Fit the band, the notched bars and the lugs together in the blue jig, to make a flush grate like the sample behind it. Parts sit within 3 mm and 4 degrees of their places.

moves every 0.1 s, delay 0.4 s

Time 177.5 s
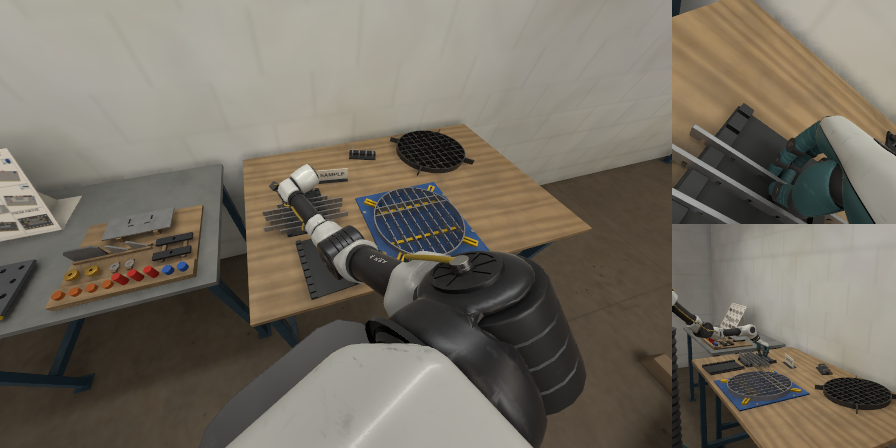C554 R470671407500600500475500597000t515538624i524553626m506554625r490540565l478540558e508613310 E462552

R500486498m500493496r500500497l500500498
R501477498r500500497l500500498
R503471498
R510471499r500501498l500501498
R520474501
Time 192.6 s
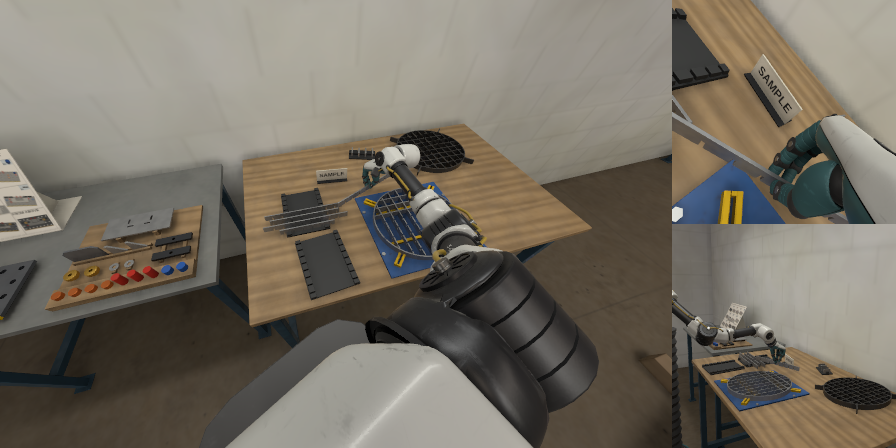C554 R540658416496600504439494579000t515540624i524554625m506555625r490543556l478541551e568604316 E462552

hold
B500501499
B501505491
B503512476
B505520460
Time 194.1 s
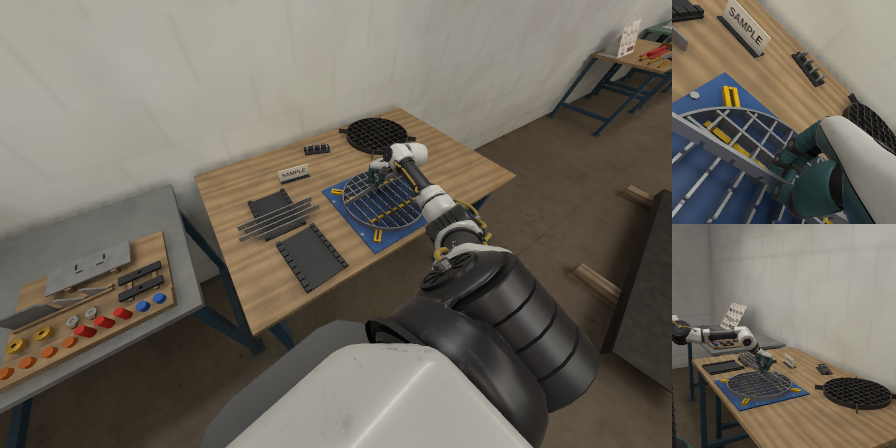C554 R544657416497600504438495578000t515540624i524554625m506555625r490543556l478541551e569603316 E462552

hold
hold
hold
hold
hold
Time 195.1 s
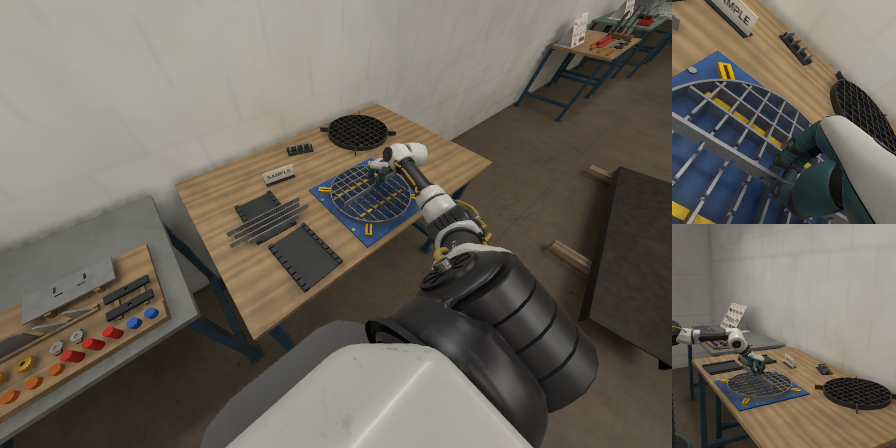C554 R543658416497600504438495578000t515540624i524554625m506555625r490543556l478541551e568603317 E462552

R498506498499502500500
R498509498498502500500
R498508499499502499500
hold
R499500498
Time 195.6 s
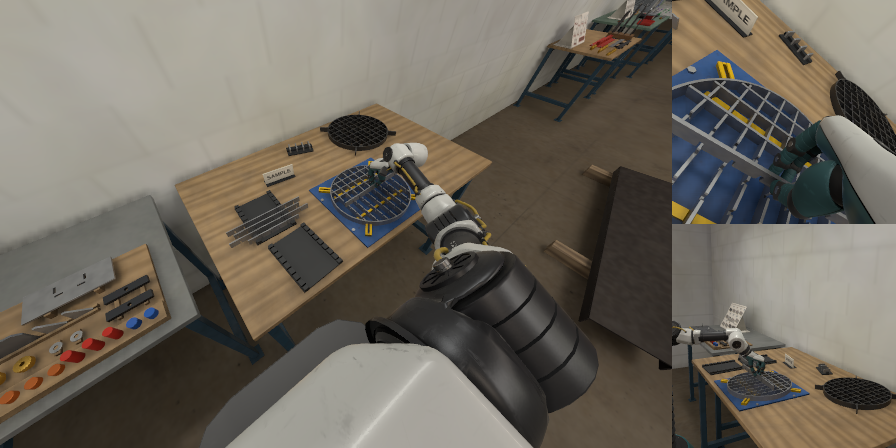C554 R543659416497600504438495579000t515540624i524554625m506555626r490543556l478541551e567604317 E462552

R500497498500500500500
hold
hold
R500496498501501500500
hold
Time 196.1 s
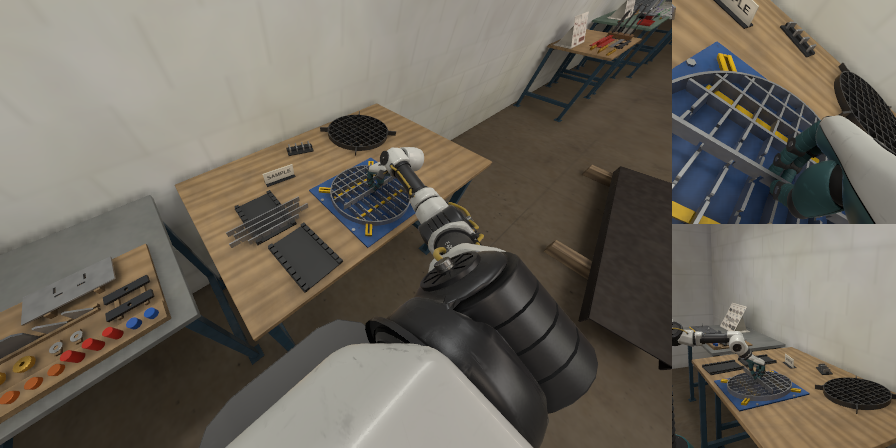C554 R543662416498600502440497580000t515540624i524554625m506555626r490543556l478541551e565605317 E462552

R500497498503501500500
R500498498503502499500
R500498498503502499500
R500498498502501500500
R500499498
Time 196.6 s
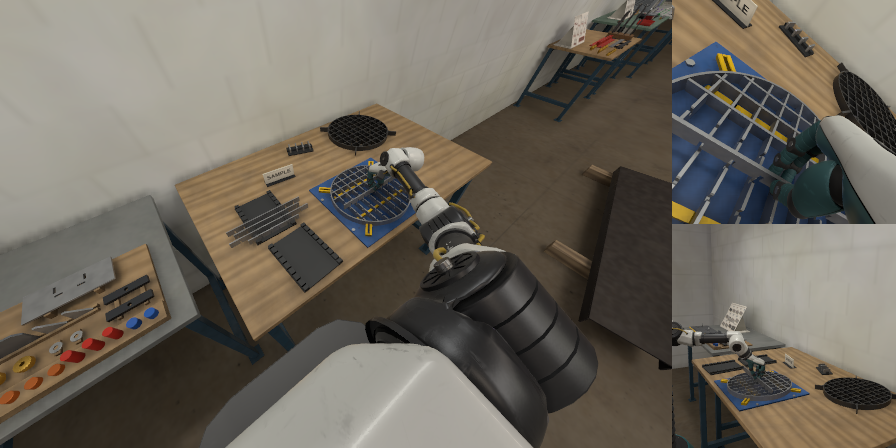C554 R543662416498600503441496581000t515540624i524554625m506555626r490543556l478541551e566605316 E462552

R500498498501500500500
hold
hold
hold
Rm499493496
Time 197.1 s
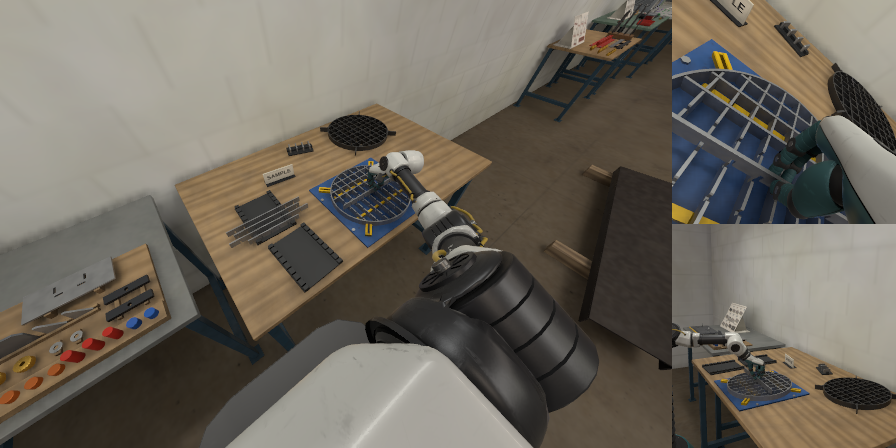C554 R543663416498600507442494581000t515540624i524553625m506555626r490543556l478541551e567606315 E462552

hold
hold
hold
R499497498
hold
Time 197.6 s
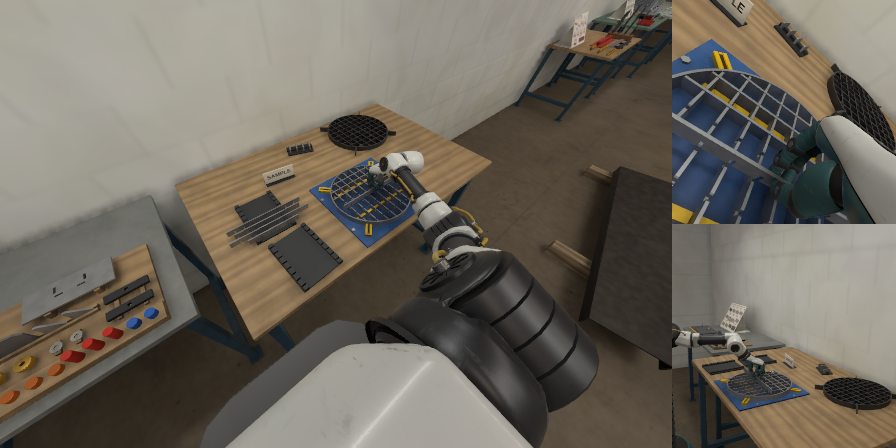C554 R543663416498600507442493581000t515540624i524553625m506555625r490543556l478541551e567606314 E462552

hold
hold
R499498498
R499499498500499500500
R499500499499498500500
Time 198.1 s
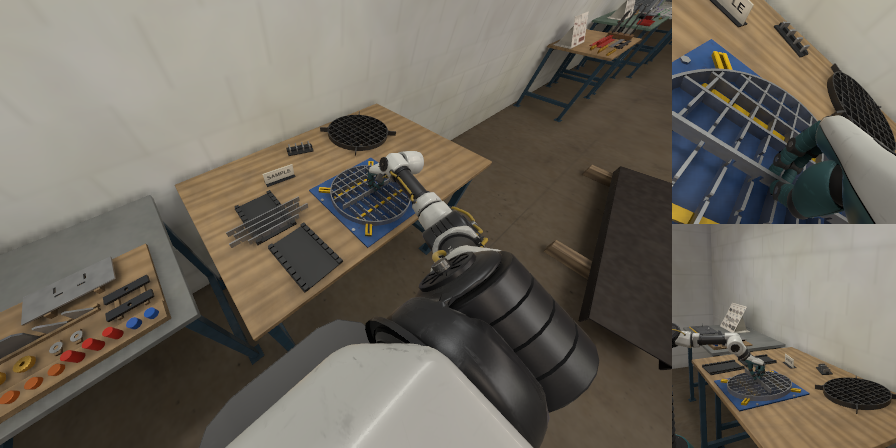C554 R543663416498600507442493581000t515540624i524553625m506554625r490543556l478541551e567606314 E462552

R499500499
R498501499
R499502498
R500503498
R500505498
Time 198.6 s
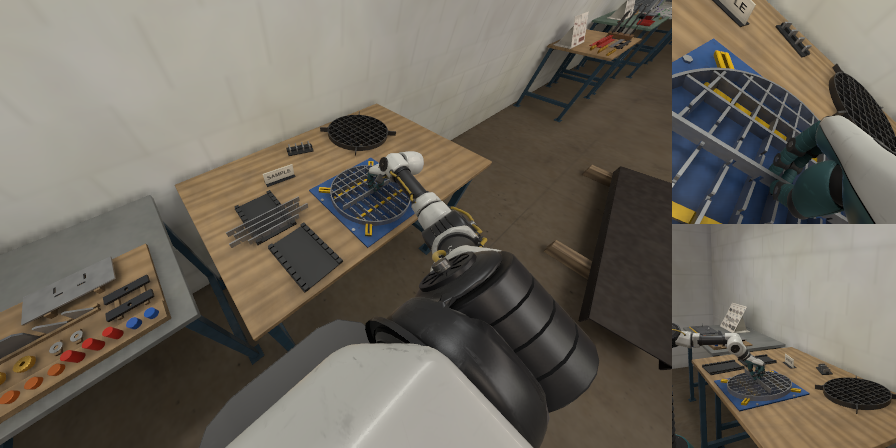C554 R543664416498600506441494581000t515540624i524553625m506554625r490543556l478541551e566606315 E462552

R500506498
R499506498
R499505498
R499505498
R500503498
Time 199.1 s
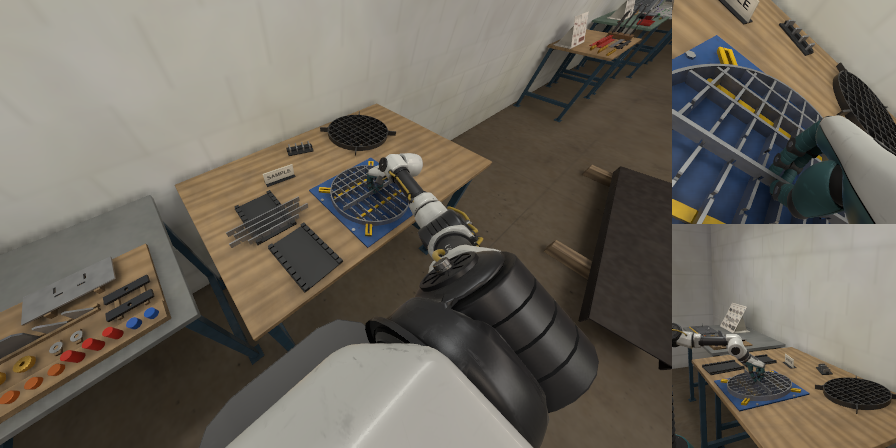C554 R543667416498600506441494580000t515540624i524553625m506554625r490543556l478541551e564607316 E462552

R500502498
hold
R499498498
hold
hold
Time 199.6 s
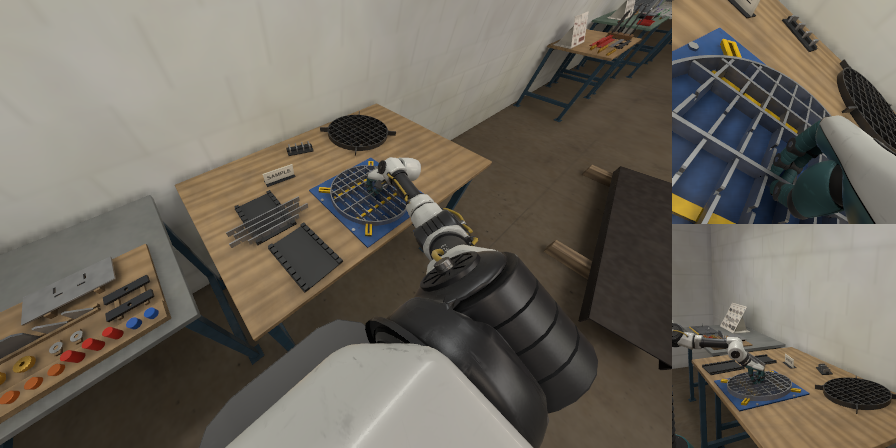C554 R543671416498600506441494580000t514540624i524553625m506554625r490543556l478541551e562608316 E462552

R499499498t501506498i499496499m500497499
Rt499500500i500500501m500499500
Rt500498500i500502500m500502500
Rt500496500i500504500m500504500
Ri500505500m500504500
Ri500504500m500503500
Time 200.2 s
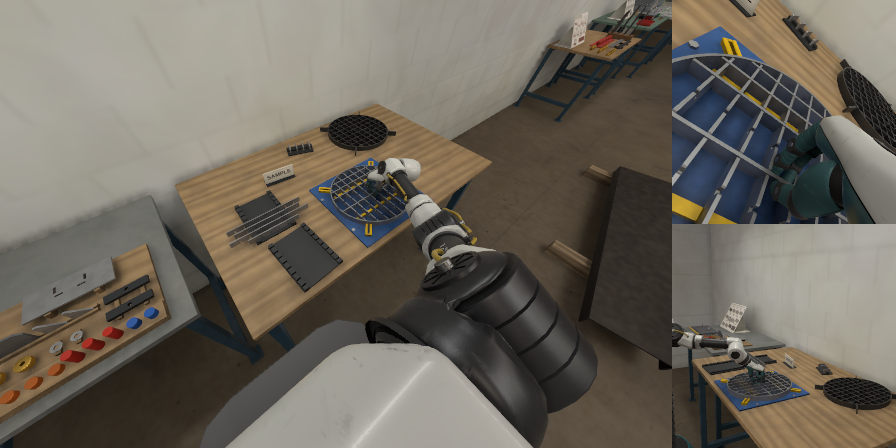C554 R543671416498600506441494580001t514539624i524554626m506555625r490543556l478541551e562608316 E462552

hold
Ri500502499
hold
hold
Ri501501500
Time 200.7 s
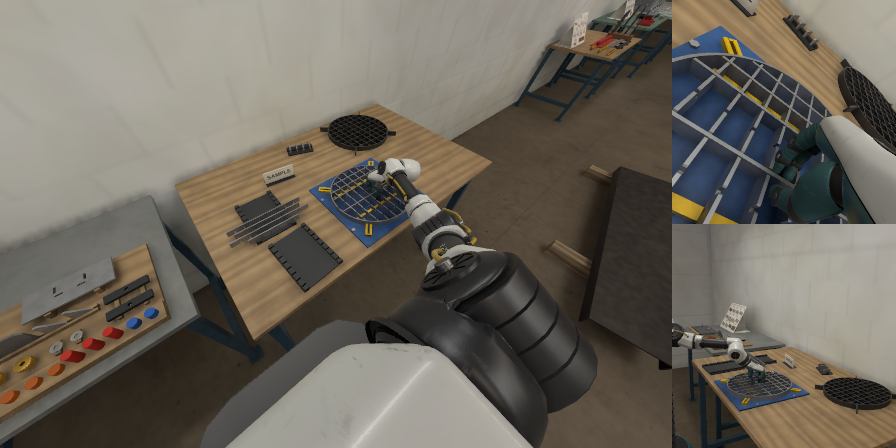C554 R543671416498600506441494580009t514535624i524558625m506559625r490543556l478541551e561608316 E462552

hold
Ri501500501
Ri500500501
hold
R500497498
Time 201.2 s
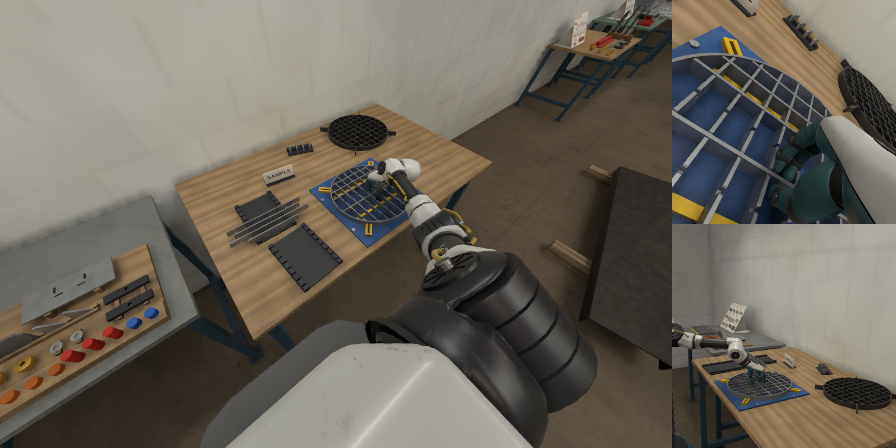C554 R543671416498600506441494580010t514535624i524559625m506559625r490543556l478541551e561608316 E462552

R500492498
R499487498
R498480498
R496476497i500499500
R487478495i500501500r500498502l500499502
R476484492t501499500m500501500r500499504l501497503
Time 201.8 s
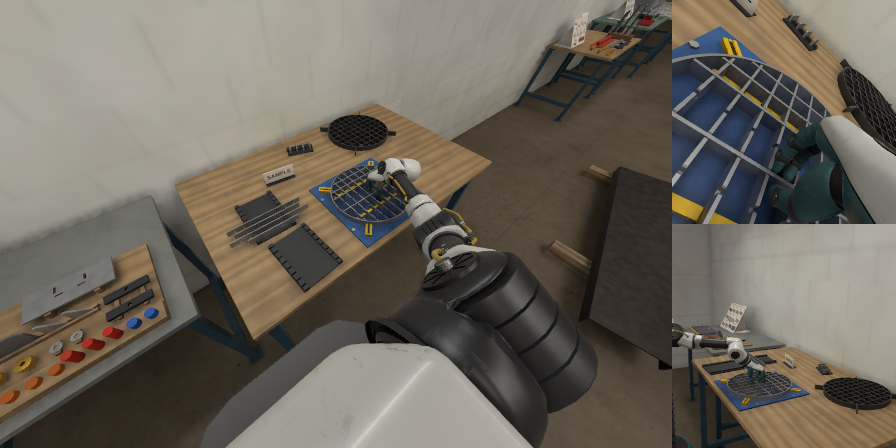C554 R543670416498600506441494580010t514535624i524559626m506559625r490543556l478541551e563607316 E462552

R461491489499500500500r500497504l500498505
R451495486r500499506
R444497484499499500500m501500500r500499503l500500502
R443498484r500500502l501500502
R442498485499500500500r500500502
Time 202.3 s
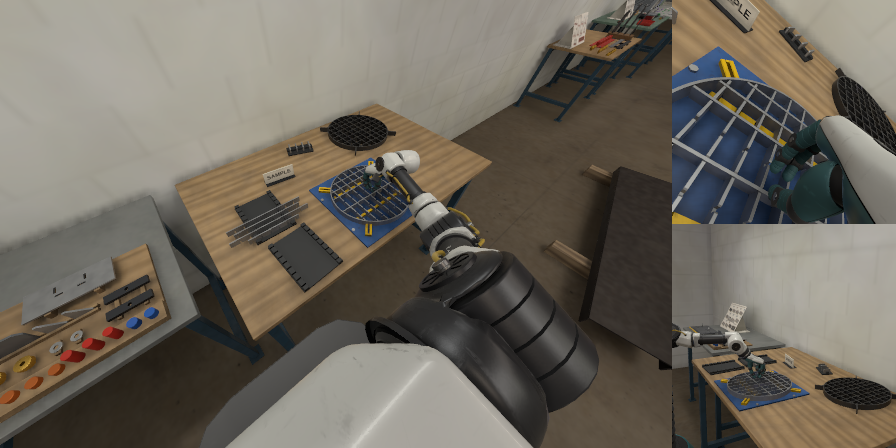C554 R536661415498600506441494581011t515534624i524560626m506560625r490542559l479539554e564609314 E462552

R443498484499500499500l501500502
R443498484499500499500r500500502
R443498484r500500502l500500501
R443498484499500500500l500500501
R443498484
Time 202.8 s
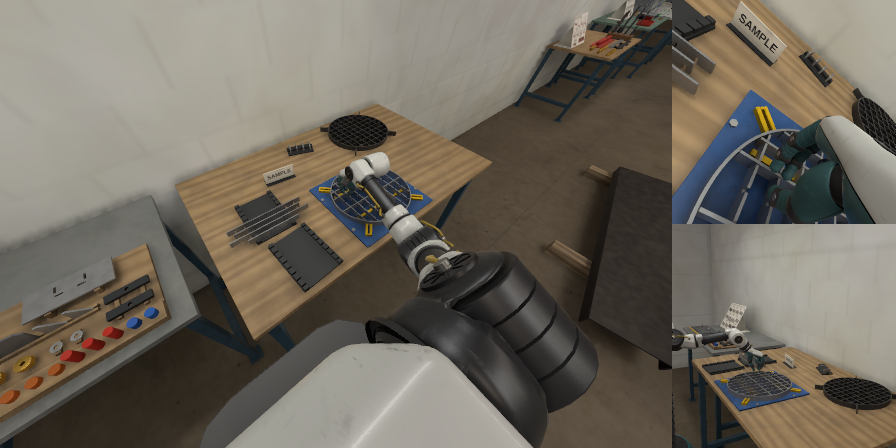C554 R509661407498600504441496580011t515534624i524560626m507560625r490540564l479539558e547618310 E462552

R443498484
R443498484499500500500
R443498484
R443498484
R443498483500499499500
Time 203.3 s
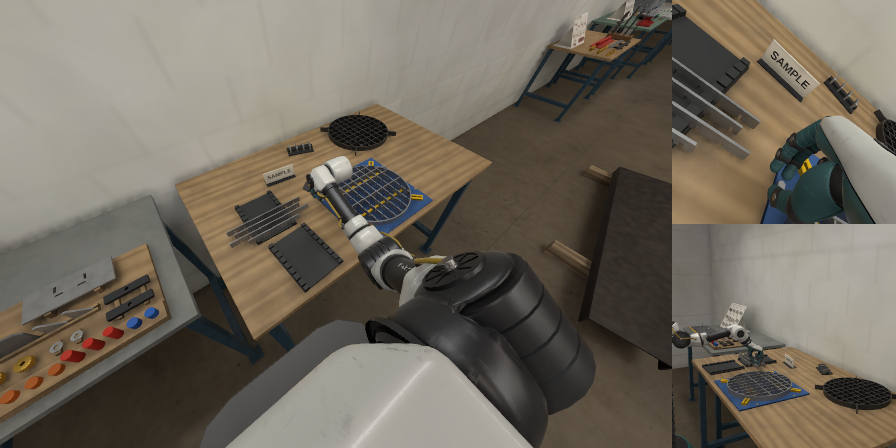C554 R481661400499600503441497580011t515534624i524560626m507560625r490540566l479539559e524621306 E462552

R444498484499499499500
R448499485
R454501487
R466504489
R478506492
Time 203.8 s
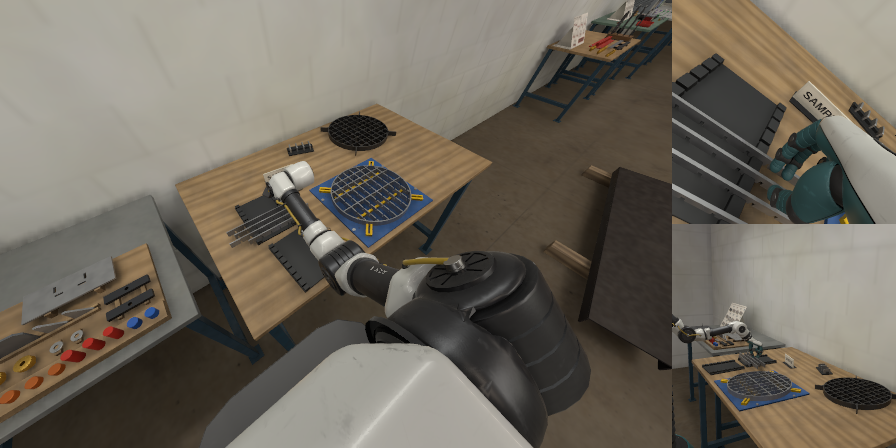C554 R453661393500600501440499580011t515534624i524560626m507560625r490540566l479539559e502616303 E462552

R490504495
R496500498
hold
hold
hold
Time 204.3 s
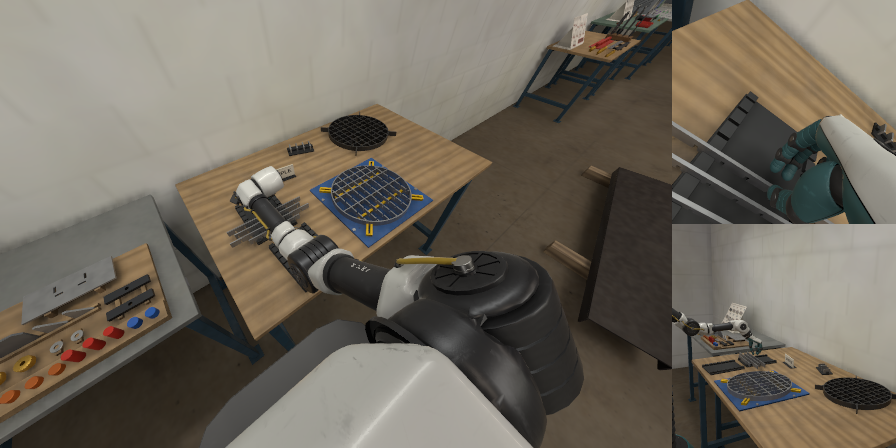C554 R435663388500600500440500580011t515534624i524560626m507560625r490540566l479539559e493610302 E462552

R501502499
R501506500499500500500
R501511500
R500513499
R501512498
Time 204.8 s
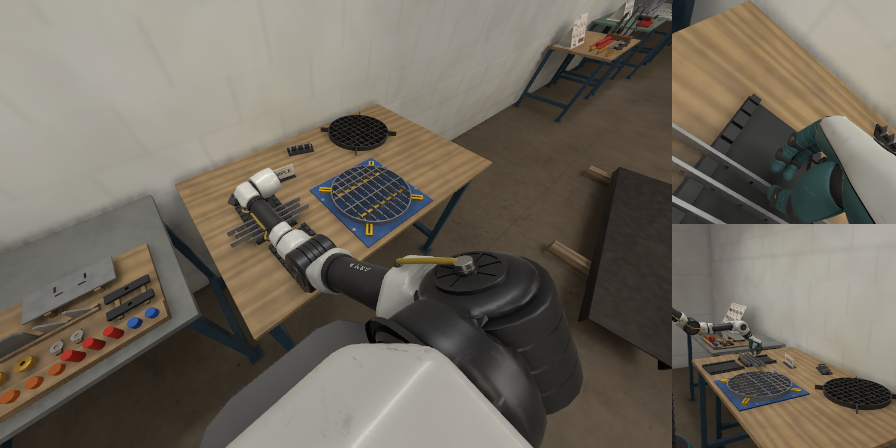C554 R435664388500600500440500580011t515534624i524560626m507560625r490540566l479539559e492610302 E462552

R501508499
R500504499
hold
hold
hold
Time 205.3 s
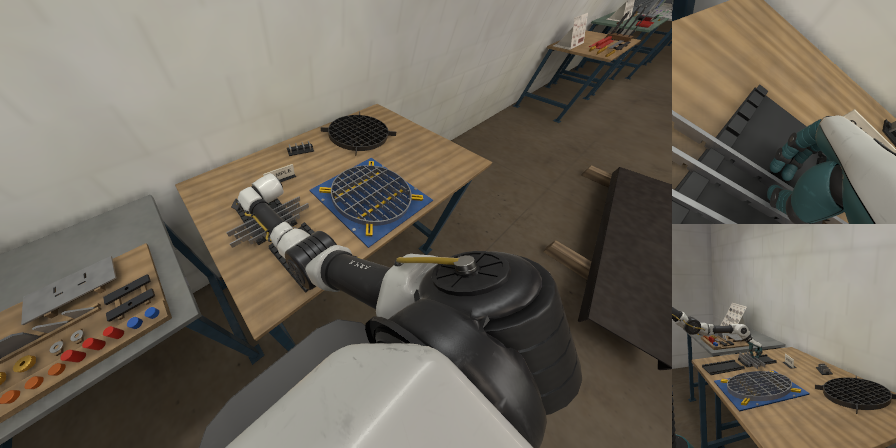C554 R435671388500600499440501580011t515534624i524560626m507560625r490540566l479539559e492609303 E462552

Rt500504500i500494500m500495500
hold
Rt500504500i500493499m500495500
Rt500504500i499494499m500495500
Rt500501500i499499500m500497500
Rt500505499i499497499m499498499r500500499
Rt501510496i499495498m499497497r500500497l500501498
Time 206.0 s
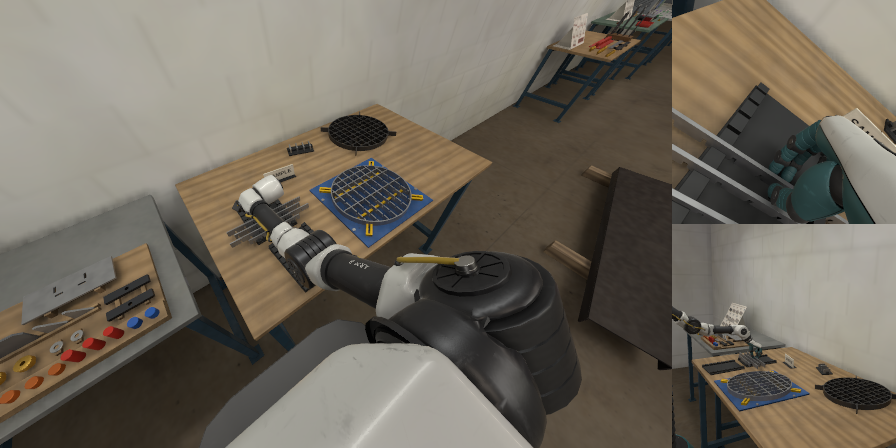C554 R435671388500600499440500580004t515537624i524555626m507556625r490540566l479539559e492608303 E462552

Rt501514494i498493497m499495496l501500497
Rt501513495r500500497l501501497
Ri498492497m500493497r500500497l501501497
Rr500500497
Rr500500497l500500498
Rr500500497l500500498
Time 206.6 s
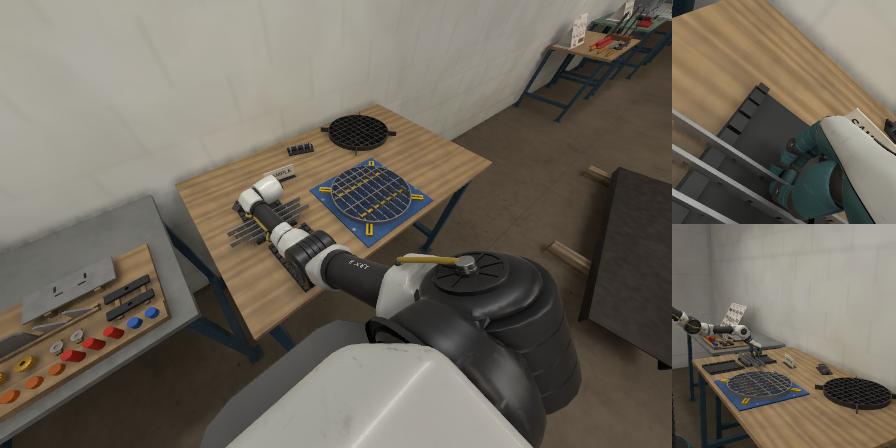C554 R435671388500600499440500580000t515539623i523554625m506554624r490540563l479539557e492608303 E462552

R501496498
R501492498r500501498l500501498
R500486498
R500477499
R502472499r499501499l500501499
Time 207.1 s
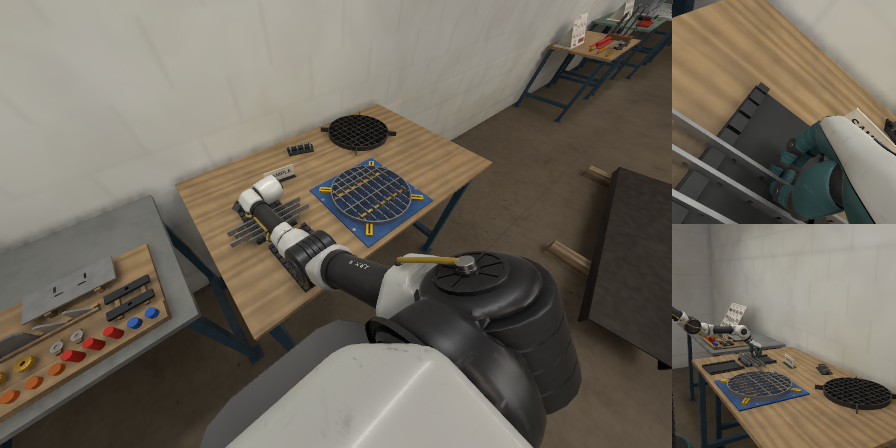C554 R435671388500600499440500580000t515539624i524554626m507554625r490540558l479540553e492609303 E462552

R510471500
R520475502
R534483506501500500500r500501499
R546491508
R555496509
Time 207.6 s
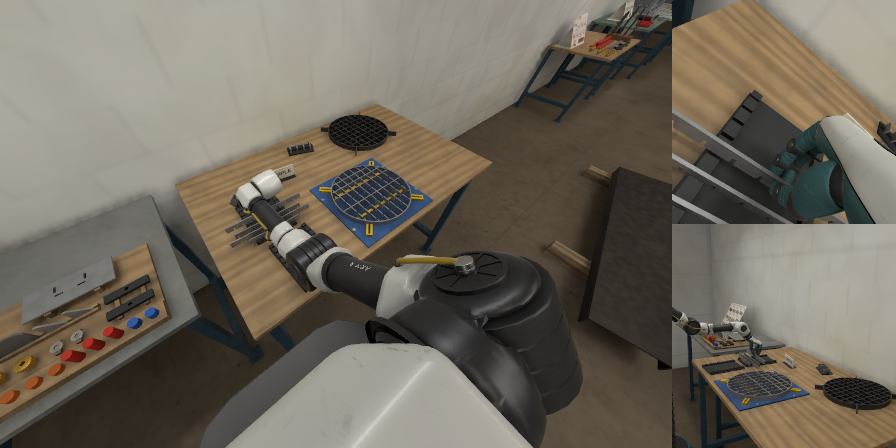C554 R436661388500600500440500580000t515539624i524553625m507554625r490542557l478542551e494611302 E462552

R557497509500500501500
R558498509
R557498509501499501500
R557497510
R558498509
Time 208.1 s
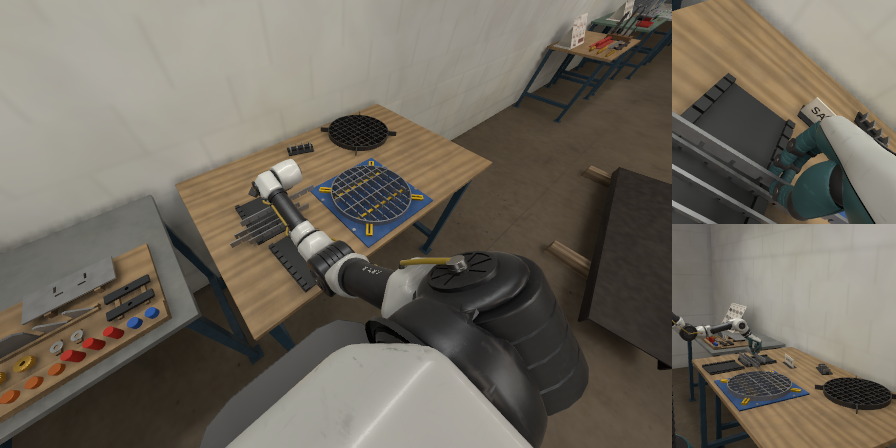C554 R459658393499600501440499580000t515539624i524553625m507553625r490542556l478542551e510619303 E462552

R558498509
R559498509501500500500
R559497510
R559497510501499501500
R558497509
